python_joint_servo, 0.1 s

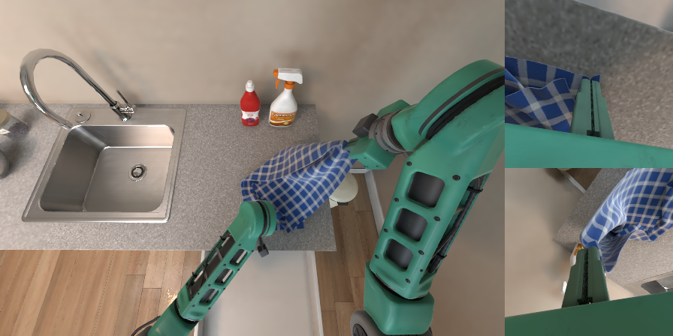R joints -1 -27 90 71 114 154 60, 462 -232 460, 33 0 -94, -77 58 -27, 3. L joints -39 -25 43 86 134 129 172, 304 -11 155, 0 0 -100, 0 100 0, 1. Torso joints 484. Base. Head 0 69. Camera 256 0 851, 36 0 -93, 0 -100 0
right.servo_j([-0.014, -0.475, 1.573, 1.247, 1.988, 2.693, 1.056])
right.gripper.move(0.003)
left.servo_j([-0.681, -0.444, 0.752, 1.493, 2.333, 2.256, 3.009])
left.gripper.move(0.001)
torso.move(0.484)
base.move(0.000, 0.000, 0.000)
head.move(-0.002, 1.201)

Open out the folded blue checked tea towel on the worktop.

right.servo_j([-0.013, -0.476, 1.575, 1.246, 1.988, 2.694, 1.054])
right.gripper.move(0.006)
left.servo_j([-0.684, -0.442, 0.745, 1.489, 2.340, 2.248, 3.016])
left.gripper.move(0.006)
